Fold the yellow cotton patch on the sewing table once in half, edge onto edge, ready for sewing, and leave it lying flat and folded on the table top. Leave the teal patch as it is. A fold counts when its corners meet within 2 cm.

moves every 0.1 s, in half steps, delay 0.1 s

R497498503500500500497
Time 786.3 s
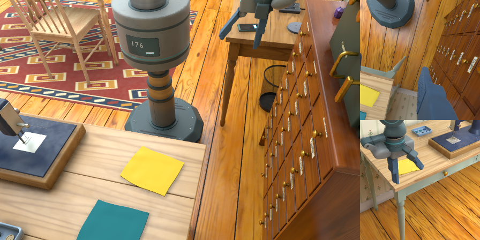C549 R553611425500600500597499477090e500492483

R486502494
R468506480499502499492
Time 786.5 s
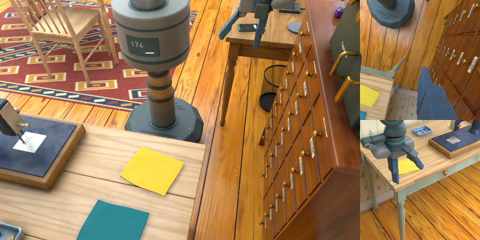C549 R552612424500600500597500477090e499493483

R446512465500504497500
R428516452499504496495
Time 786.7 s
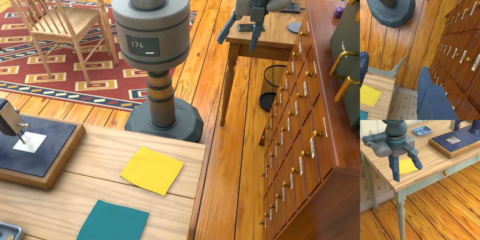C549 R546613420501600500597499475082e497493480

R420520443497504497500
R417520443497506497494
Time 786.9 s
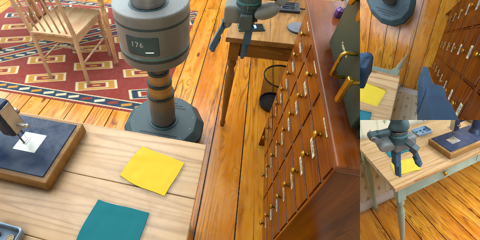C549 R537616414503600499597497474077e494493477

R419522445
R417524446499504499495
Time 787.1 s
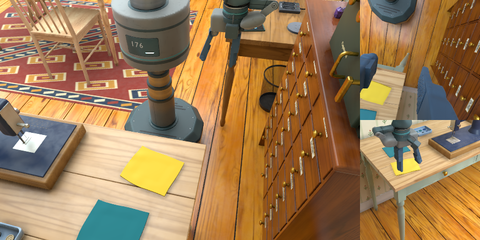C549 R529618407504600499596496472071e490494473

R419524445497506497500
R417524443497506497495
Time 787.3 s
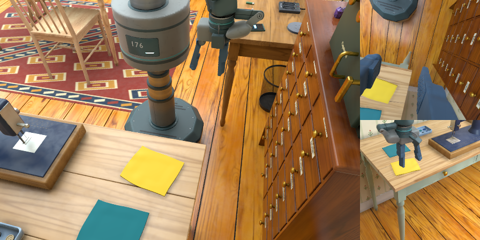C549 R520621401505600498595494470066e487496469

R419528445497506497500
R420530446497504497495
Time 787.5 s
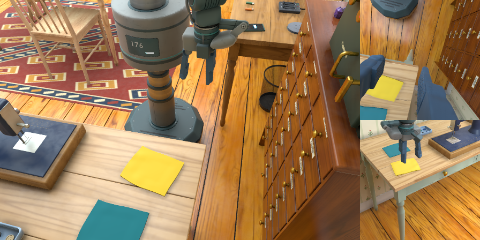C549 R511625394507600498595493468061e483498464

R420530446499504499500
R420532446499506499494
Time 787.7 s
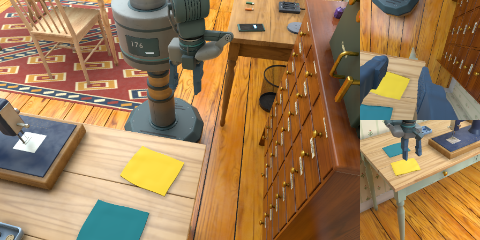C549 R502628388508600498594492467056e479501459

R420536446496506498500
R421538448496506498496
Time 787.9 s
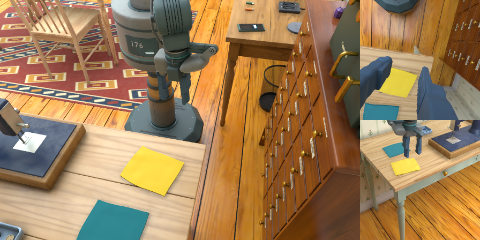C549 R493633382509600497593491465050e475505454

R424542448497506497500
R425546449497504497500
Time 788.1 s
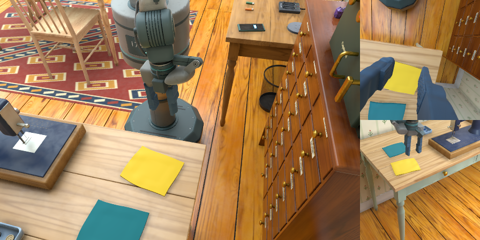C549 R485637376510599496592489463046e470510449

R427550451497504497500
R430554454497506497500
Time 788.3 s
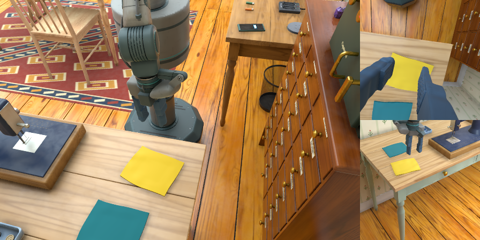C549 R477643370511599496592488462046e466516444

R435562457497506497500
R442570461497506497500
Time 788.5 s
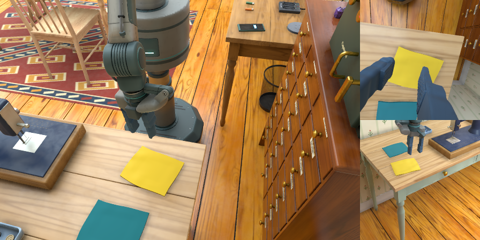C549 R470650365512599495591487460046e462522439

R454574469
R465572477496504498500
